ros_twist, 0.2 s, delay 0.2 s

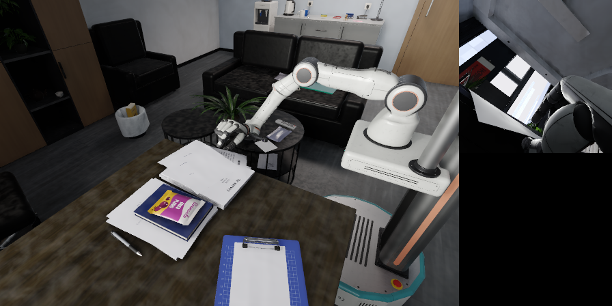R 662 284 786, 10 94 -31, 3 31 95, 17, tips 21 40 176, 22 94 178, 9 62 106, -14 57 94, -31 56 84. Camera 173 1021 1416, 42 -68 -60, -86 -51 -1

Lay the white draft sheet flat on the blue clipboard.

twist: {linear: {x: 0.081, y: -0.011, z: -0.002}, angular: {x: -0.14, y: 0.05, z: -0.06}}
gripper: {position: 0.017}
thumb: {thumb_x: 0.000, thumb_y: 0.000, thumb_z: 0.000}
index: {index_x: 0.000, index_y: 0.000, index_z: 0.000}
middle: {middle_x: 0.000, middle_y: 0.000, middle_z: 0.000}
ring: {ring_x: 0.000, ring_y: 0.000, ring_z: 0.000}
little: {little_x: 0.000, little_y: 0.000, little_z: 0.000}
